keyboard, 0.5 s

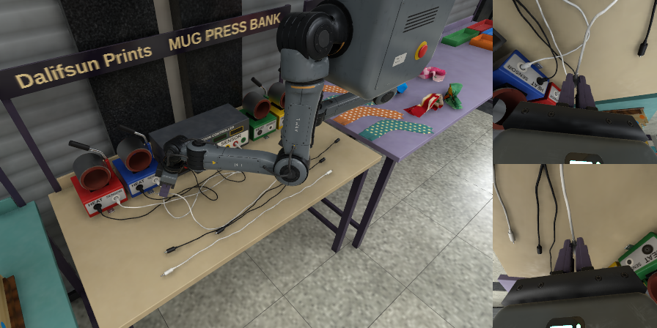R 205 837 1054, 11 96 25, -91 -1 41, 11. L -289 802 759, -36 93 -1, 2 0 -100, 10. Base. Camera 1730, 0 66 75, 100 0 0

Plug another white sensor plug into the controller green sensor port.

R> r1 w31 i1 q12 l1 x10 L> d60 r4 w67 e11 x10
